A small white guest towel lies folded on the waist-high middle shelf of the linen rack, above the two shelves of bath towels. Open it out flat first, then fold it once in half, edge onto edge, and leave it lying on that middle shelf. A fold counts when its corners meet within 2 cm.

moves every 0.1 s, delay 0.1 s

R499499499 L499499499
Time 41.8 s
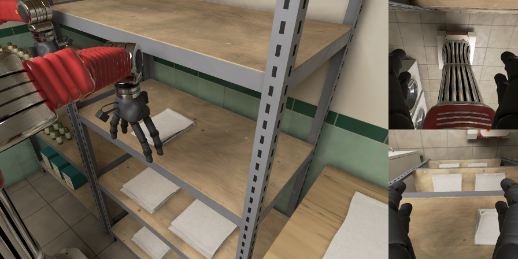C535 R460614398500600500424500565126t518426647i518574647m482574647r482426647e443539320 L380605472500600500576500435126t518574647i518426647m482426647r482574647e311558515

R500504500t500504500i500496500m500496500r500504500
R500511502t500507500i500493500m500493500r500507500
R501522504t500510500i500490500m500490500r500510500
R502532505t500510500i500490500m500490500r500510500
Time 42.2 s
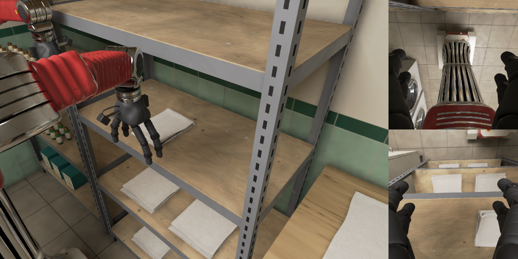C535 R460618399500600500424500565120t518432647i518568647m482568647r482432647e443539321 L380605472500600500576500435126t518574647i518426647m482426647r482574647e311558515

R502538506t500509500i500490500m500490500r500510500
R502538507t500507500i500490500m500490500r500510500
R501533506t500505500i500489500m500489500r500511500
R501523504t500505500i500489500m500489500r500511500
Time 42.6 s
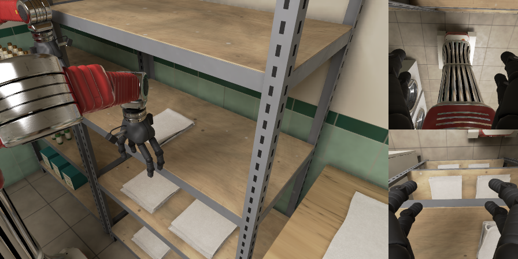C535 R461635402500600499424500565097t518443647i518555647m482555647r482445647e448542328 L380605472500600500576500435126t518574647i518426647m482426647r482574647e311558515

R500513502t500506500i500489500m500489500r500511500
R500504500t500507500i500489500m500489500r500511500
Rt500508500i500489500m500489500r500511500
Rt500508500i500489500m500489500r500511500
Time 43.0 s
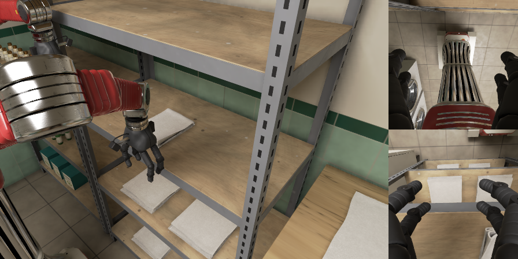C535 R462640403500600500424500565076t518450647i518542647m482542647r482458647e450543331 L380605472500600500576500435126t518574647i518426647m482426647r482574647e311558515

Rt500509500i500488500m500488500r500512500
Rt500509500i500488500m500488500r500512500
R499498499t500509500i500488500m500488500r500512500
R499497499t500510500i500494500m500494500r500506500
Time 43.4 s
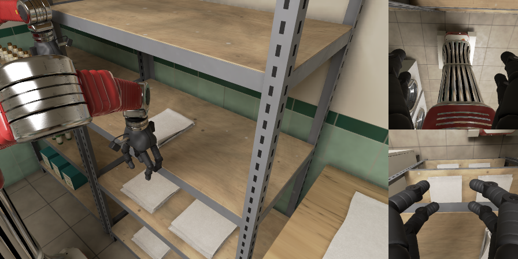C535 R462640403500600500424500565051t518461647i518529647m482529647r482471647e450543331 L380605472500600500576500435126t518574647i518426647m482426647r482574647e311558515

Rt500510500i500495500m500495500r500505500
Rt500511500
Rt500506500
Ri500499499m500499499r500501499
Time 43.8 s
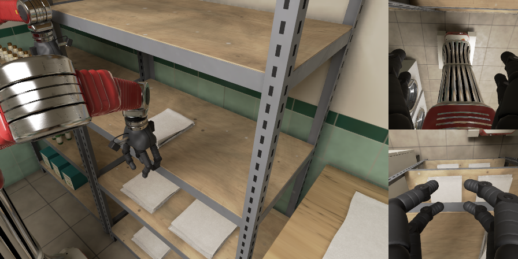C535 R462640403500600500424500565032t518474647i518523647m482523647r482477647e450543331 L380605472500600500576500435126t518574647i518426647m482426647r482574647e311558515

Rt500503500
R499499500501500500500
R497500501502501501500
R494500502504503503500
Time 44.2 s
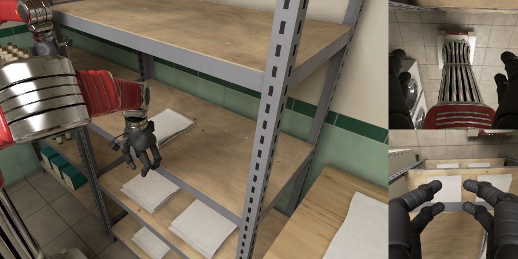C535 R462640403500600501424499565028t518478647i518522646m482522646r482478646e450543331 L380605472500600500576500435126t518574647i518426647m482426647r482574647e311558515

R492501504506504505500
R490502505508506507500e500508489
R489502507510507508500e500509488
R487501511512508509500e500513484 L500498500
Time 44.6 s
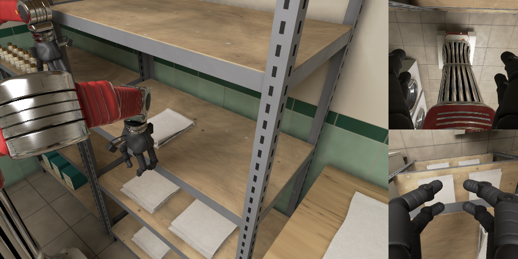C535 R458641406492599511430486570028t518478647i518522646m482522646r482478646e450546327 L380605472500600500576500435126t518574647i518426647m482426647r482574647e311558515

R485500513514510511500e500516482
R484498515516512512500e499518481
R484495519518513514500e499521479
R484493521519514515500e499525479
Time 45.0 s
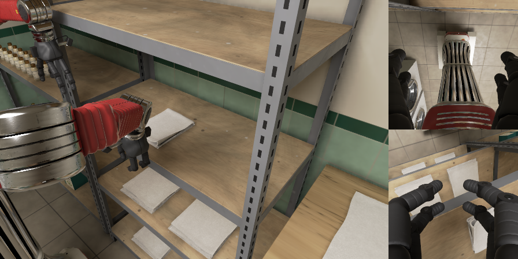C535 R451641413479591535447460574028t518478647i518522646m482522646r482478646e450552319 L381605472500600500576500435126t518574647i518426647m482426647r482574647e311557515

R486490523520516516500e498528479
R488486525520518518500e498531480
R490483526521519520500e498535481
R493480527522520521500e497538481
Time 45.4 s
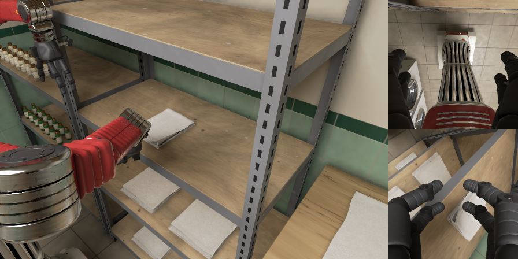C535 R445636425471570565480429567028t518478647i518522646m482522646r482478646e449564311 L381605472500600500576500435126t518574647i518426647m482426647r482574647e311558515

R497479526522521522500e497541485
R501478525521522524500
R506479523519523525500
R509481522518523526500
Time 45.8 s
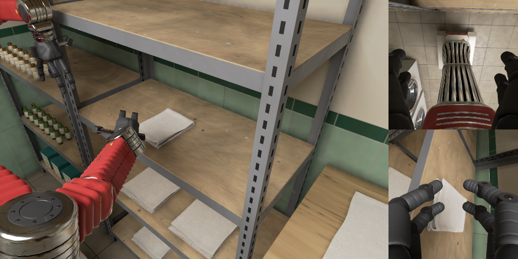C535 R445626437479535591527412540028t518478647i518522646m482522646r482478646e448581305 L381605472500600500576500435126t518574647i518426647m482426647r482574647e311557515

R513484520517523526500
R515488519515523525500
R516493517511522523500e498543511
R517496516509521523500e499541516
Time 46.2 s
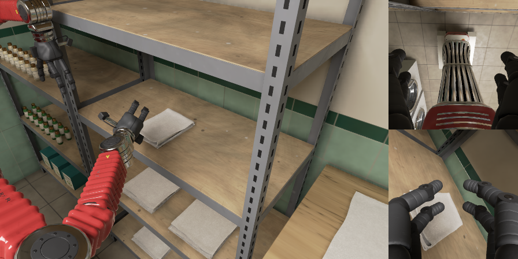C535 R452619446504509600567426504028t518478647i518522646m482522646r482478646e447600305 L381605472500600500576500435126t518574647i518426647m482426647r482574647e311558515

R516501515507520521500e500537519
R515503515505519519500
R512506514502517517500
R509508514500516515500e503526529
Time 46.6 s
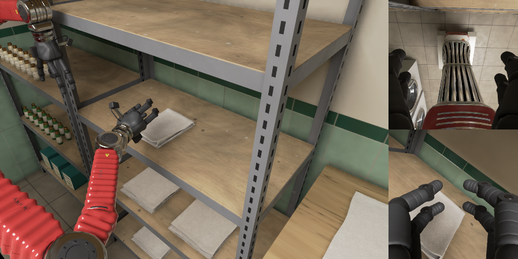C535 R460620453530505595583450476028t518478647i518522646m482522646r482478646e447617313 L381605472500600500576500435126t518574647i518426647m482426647r482574647e311558515

R505509515498515514500e505521532
R501509515496513513500e506517534
R496510514495511512500e505514535
R491510514494510510500e505511535
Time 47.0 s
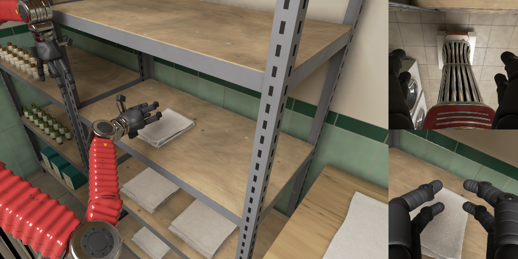C535 R462625459547517586585467460028t518478647i518522646m482522646r482478646e449626327 L381605472500600500576500435126t518574647i518426647m482426647r482574647e311558515

R488509513492509509500e506507537
R486507512491507508500e506505535
R483507511491505507500e505503535
R481505509491505505500e504500534
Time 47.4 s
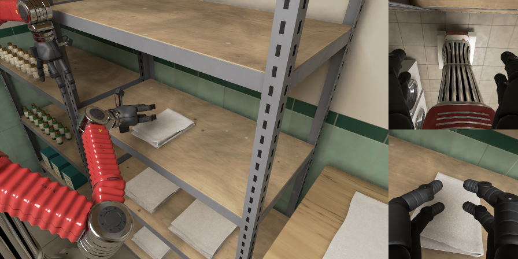C535 R457630465554533577584473453028t518478647i518522646m482522646r482478646e451630342 L381605472500600500576500435126t518574647i518426647m482426647r482574647e311558515

R481504507490504504500e504497533
R481502505490503503500e503496531
R482501503491503502500e502496529
R483500502491502501500e502494528
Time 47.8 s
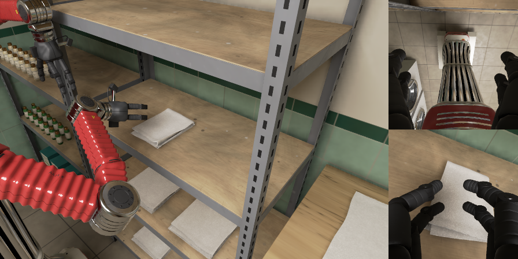C535 R449632467556547568583471452028t518478647i518522646m482522646r482478646e453629356 L381605472500600500576500435126t518574647i518426647m482426647r482574647e311558515

R484499501491502501500e502493525
R486498500492502500500e501493523
R488497499493501499500e500493520
R489498498493501499500e500494517
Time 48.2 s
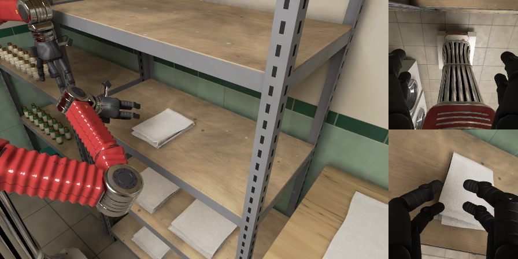C535 R442633468558555561581465454028t518478647i518522646m482522646r482478646e453626368 L381605472500600500576500435126t518574647i518426647m482426647r482574647e311557515

R491497498495501499500e500494515
R493497499496501499500e500495512
R495498499497501499500e500496509
R496498499498500499500
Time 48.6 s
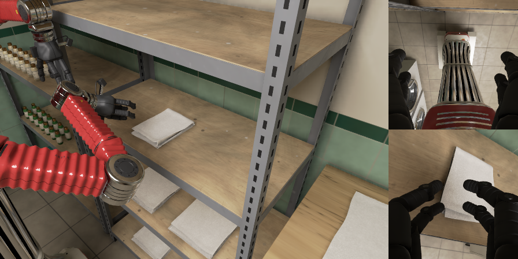C535 R439632467560558555580460455028t518478647i518522646m482522646r482478646e454624374 L381605472500600500576500435126t518574647i518426647m482426647r482574647e311558515

L499499499
R499498499
hold
hold
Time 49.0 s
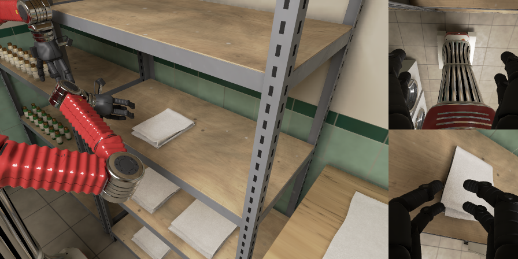C535 R439632467560558555580459456028t518478647i518522646m482522646r482478646e454623375 L380605472500600500576500435126t518574647i518426647m482426647r482574647e311558515

R501503501500501500500
R502508503500502500500
R504513506500503500500
R506516507500504500500
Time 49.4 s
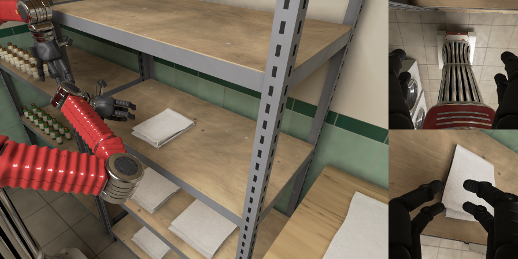C535 R439635468561559553579459454028t518478647i518522646m482522646r482478646e453624376 L380605472500600500576500435126t518574647i518426647m482426647r482574647e311558515

R507517508500505500500
R506517508500504500500
R505517507500503500500e496505503
R504515505500503500500e497503502
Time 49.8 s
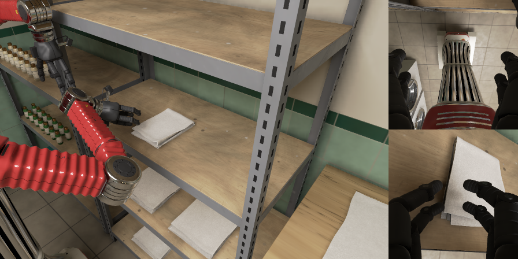C535 R442643472564559549576459450028t518478647i518522646m482522646r482478646e450628377 L380605472500600500576500435126t518574647i518426647m482426647r482574647e311558515

R502509502
R500505500
R500502499500500500500
R500499499t500503500i500499501m500499501r500501501
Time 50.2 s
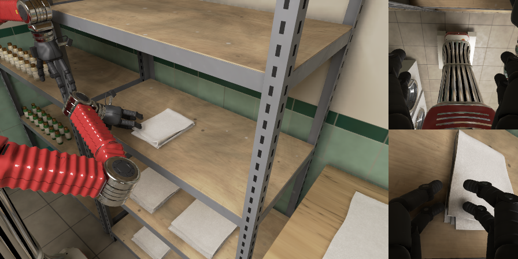C535 R444647473565559548575459448028t518478647i518522646m482522646r482478646e450629378 L380605472500600500576500435126t518574647i518426647m482426647r482574647e311558515

R500498499t500506500i500496501m500496501r500504501
R501497498i500496500m500496500r500504500
R502497498t500506500i500494500m500494500r500506500
R502497498t500506500i500494500m500494500r500506500
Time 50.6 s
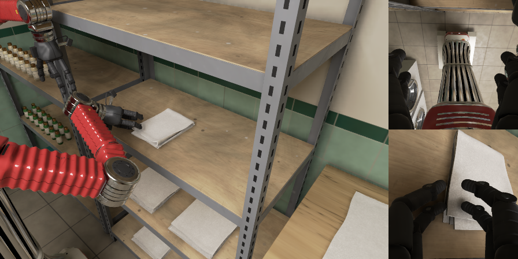C535 R444647472565559548575459448019t518484647i518519647m482519647r482481647e450629377 L380605472500600500576500435126t518574647i518426647m482426647r482574647e311558515

R502497498t500506500i500495500m500495500r500505500
R502497497t500506500i500494500m500494500r500506500
R502497497t500506500i500494500m500494500r500506500
R502498498t500506500i500494500m500494500r500506500
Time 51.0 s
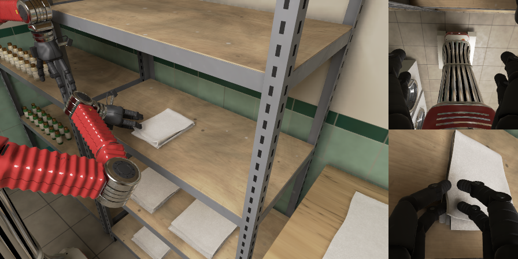C535 R445646472565559548575459448005t518491647i518512647m482512647r482488647e450629376 L380605472500600500576500435126t518574647i518426647m482426647r482574647e311558515

R501498499t500506500i500494500m500494500r500506500
Rt500506499i500494499m500494499r500506499
Rt500505499i500493499m500493499r500507499
Ri500492499m500492499r500508499
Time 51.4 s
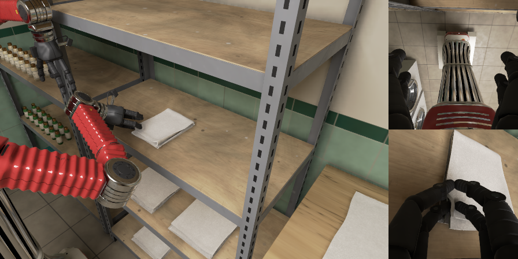C535 R446646471565559548575459448000t518496648i518509648m482509648r482491648e450629376 L380605472500600500576500435126t518574647i518426647m482426647r482574647e311558515

Rm500497499r500504499
Rt500507497i500490496m500490496r500510496
Rt500517491i500477487m500476487r500525487
Rt500527483i500463475m500462475r500538475
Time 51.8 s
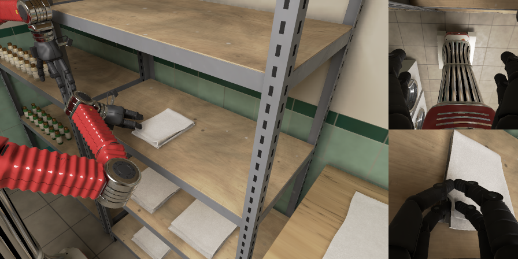C535 R446646471565559548575459448000t518496648i518507649m482509649r482492649e450629376 L380605472500600500576500435126t518574647i518426647m482426647r482574647e311558515

Rt500533476i500456464m500454464r500546464
Rt500533477i500456465
Rm500455465
hold
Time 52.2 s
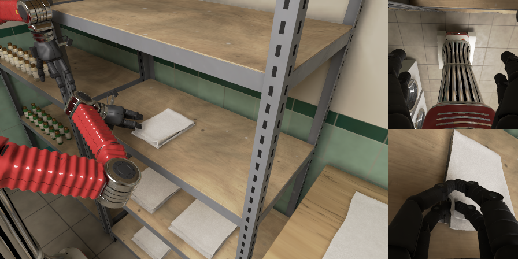C535 R446646471565559548575459448000t518498647i518507648m482508648r482492648e450629376 L380605472500600500576500435126t518574647i518426647m482426647r482574647e311558515

hold
hold
hold
hold
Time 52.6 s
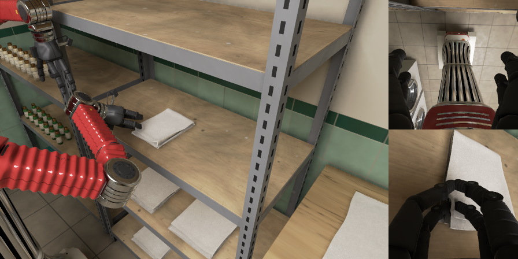C535 R446646471565559548575459448000t518498647i518507648m482508648r482492648e450629376 L380605472500600500576500435126t518574647i518426647m482426647r482574647e311558515

hold
hold
hold
hold
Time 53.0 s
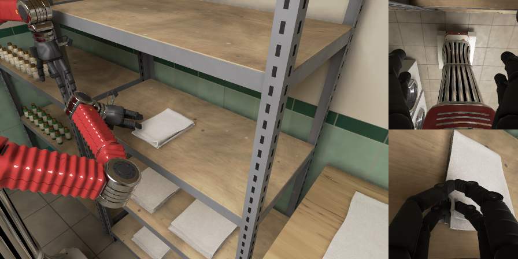C535 R446646471565559548575459448000t518498647i518507648m482508648r482492648e450629376 L380605472500600500576500435126t518574647i518426647m482426647r482574647e311558515

hold
hold
hold
hold
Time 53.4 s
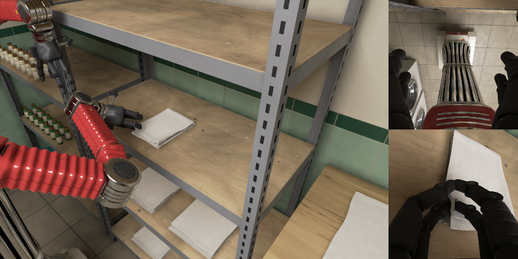C535 R446646471565559548575459448000t518498647i518507648m482508648r482492648e450629376 L380605472500600500576500435126t518574647i518426647m482426647r482574647e311558515

hold
hold
hold
hold
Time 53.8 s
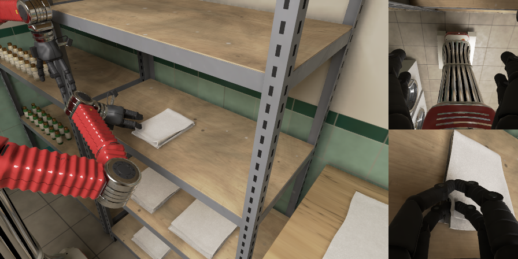C535 R446646471565559548575459448000t518498647i518507648m482508648r482492648e450629376 L380605472500600500576500435126t518574647i518426647m482426647r482574647e311558515

hold
hold
hold
hold
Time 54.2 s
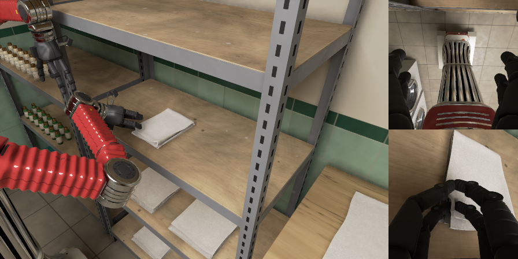C535 R446646471565559548575459448000t518498647i518507648m482508648r482492648e450629376 L380605472500600500576500435126t518574647i518426647m482426647r482574647e311558515

hold
hold
hold
hold
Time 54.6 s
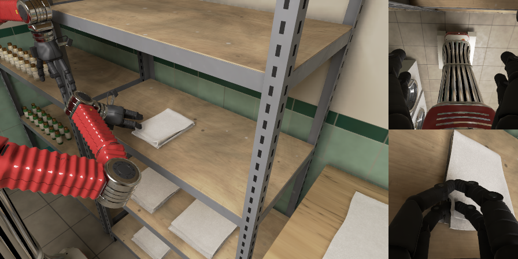C535 R446646471565559548575459448000t518498647i518507648m482508648r482492648e450629376 L380605472500600500576500435126t518574647i518426647m482426647r482574647e311558515

hold
hold
hold
hold
